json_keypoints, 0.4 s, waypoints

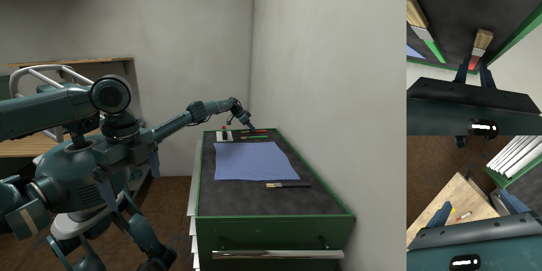R 411 -67 1150, 0 0 -100, 0 100 0, 110. L 421 761 987, 56 32 -77, -50 86 -1, 27. Base. Camera 726 -264 1415, -50 77 -40, 85 52 -5
{"right": {"points": [410.9, -67.1, 1270.0, 411.0, -132.0, 1149.9, 411.0, -2.0, 1150.0]}, "left": {"points": [354.1, 722.5, 1078.6, 409.2, 780.7, 986.4, 432.7, 740.4, 986.8]}, "base": [0.0, 0.0, 0.000]}

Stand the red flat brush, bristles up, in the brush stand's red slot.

{"right": {"points": [411.0, -67.1, 1269.9, 411.0, -132.1, 1149.9, 411.0, -2.1, 1149.9]}, "left": {"points": [357.8, 724.7, 1072.9, 413.0, 783.1, 980.9, 436.6, 742.8, 981.2]}}
